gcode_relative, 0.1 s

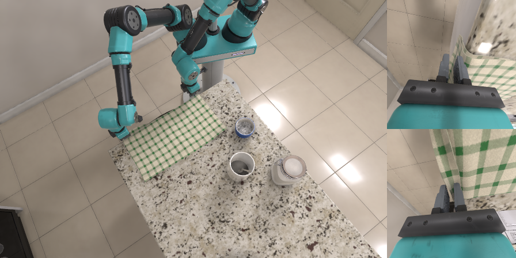R 612 -573 17, 0 0 -100, 92 39 0, 14. L 445 -215 12, 0 0 -100, 92 39 0, 14. Camera 1076 -259 1072, -37 2 -93, 18 98 -6

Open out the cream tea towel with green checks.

T1 G91 G1 X-2.8 Y-1.4 Z0.2 A0.0 B0.0 C0.0 S25.2
T2 G91 G1 X-2.8 Y-1.1 Z-0.2 A0.0 B0.0 C0.0 S25.7
